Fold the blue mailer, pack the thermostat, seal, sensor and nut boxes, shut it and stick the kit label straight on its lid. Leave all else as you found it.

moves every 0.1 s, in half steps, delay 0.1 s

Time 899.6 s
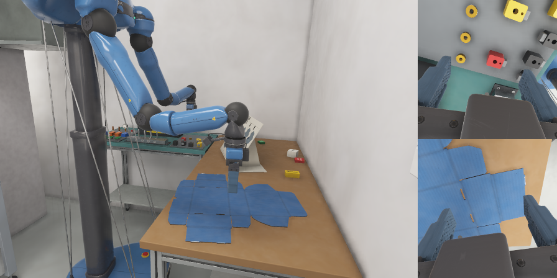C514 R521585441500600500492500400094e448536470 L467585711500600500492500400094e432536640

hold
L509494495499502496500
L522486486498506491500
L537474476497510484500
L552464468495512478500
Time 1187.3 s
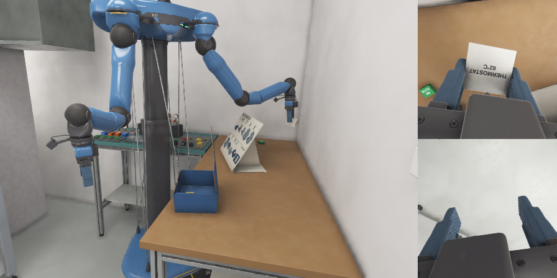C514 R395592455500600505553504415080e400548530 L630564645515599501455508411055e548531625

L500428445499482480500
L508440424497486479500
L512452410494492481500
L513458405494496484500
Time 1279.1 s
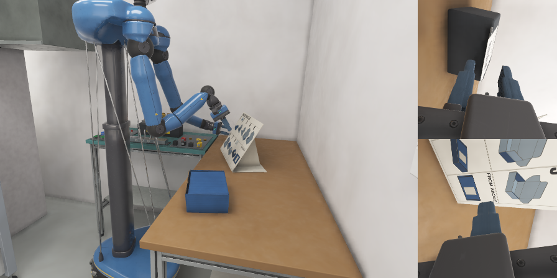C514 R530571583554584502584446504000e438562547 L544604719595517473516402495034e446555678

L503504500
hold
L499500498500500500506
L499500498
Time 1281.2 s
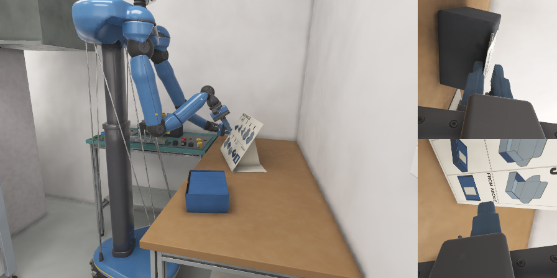C514 R530571583554584502584446504000e438562547 L552604716595516472515401495014e453551682

hold
hold
hold
hold
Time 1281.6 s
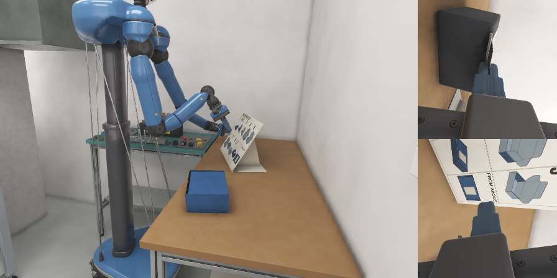C514 R530571583554584502584446504000e438562547 L552604716595516472515401495000e453550682

hold
L499498498501500504500
L499494498502500511500
L499486498503500516500
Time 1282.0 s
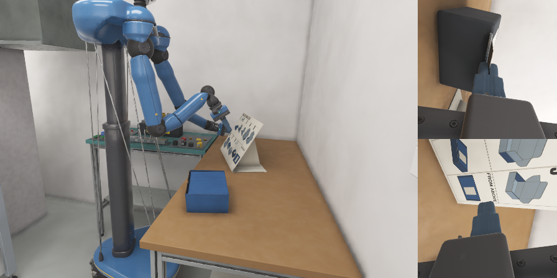C514 R530571583554584502584446504000e438562547 L552604716594518472518402495000e453551682

L500482497504500517500
L502478499504500517500
L502476499503500516500
L504476499505500515500
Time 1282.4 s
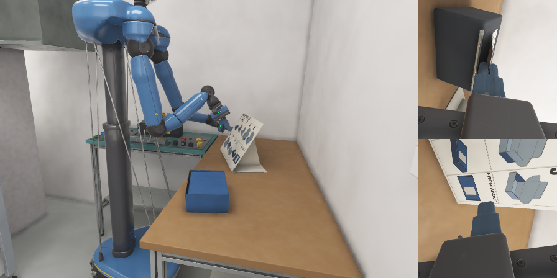C514 R530571583554584502584446504000e438562547 L552600716591532473530405491000e449554676

L506476500505500512500
L504486502501500507500
L501496502500500503500
hold
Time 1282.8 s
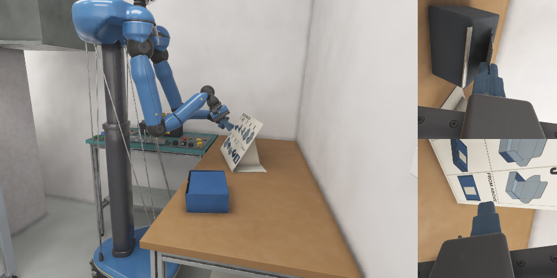C514 R530571583554584502584446504000e438562547 L553597716588539474537408490000e448555674

hold
L503488497501500502500
L506478498
L507472496501500502500
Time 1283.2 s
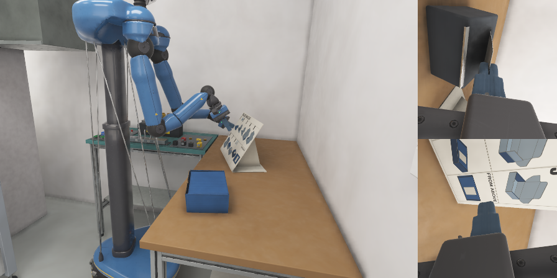C514 R530571583554584502584446504000e438562547 L554595716588540474538408489000e448555674

L509470495
L506466495497500497500
L503462497496500493500
L496456501497500487500
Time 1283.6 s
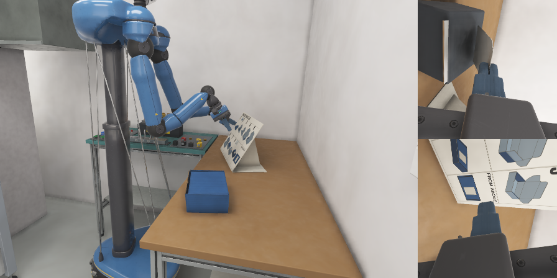C514 R530571583554584502584446504000e438562547 L555588715588539474537408490000e448556673

L485452505496500483500
L471460506497500484500
L467470507497500487500
L478482505498500491500
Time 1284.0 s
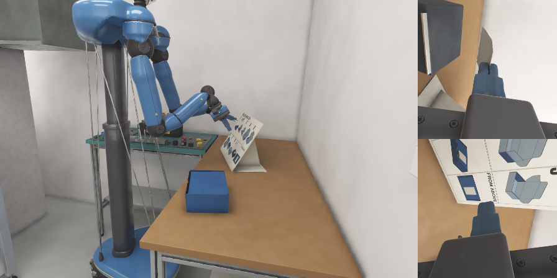C514 R530571583554584502584446504000e438562547 L551579716592528473527404492000e445557672

hold
hold
hold
hold
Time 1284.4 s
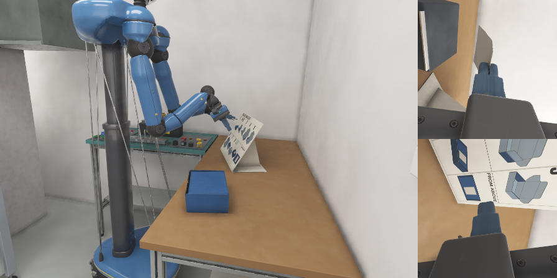C514 R530571583554584502584446504000e438562547 L549577717593526473524403493000e443558671

hold
L482490500
L464478502498498501500
L446468502498496501500
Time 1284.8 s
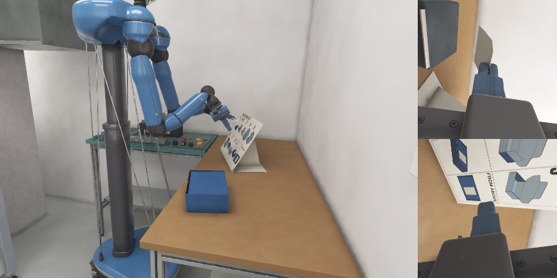C514 R530571583554584502584446504000e438562547 L547576717593526473525403493000e442558671

L436462500500496500500
L431462499501494502500
L429460500501494502500
L428460502500496500500
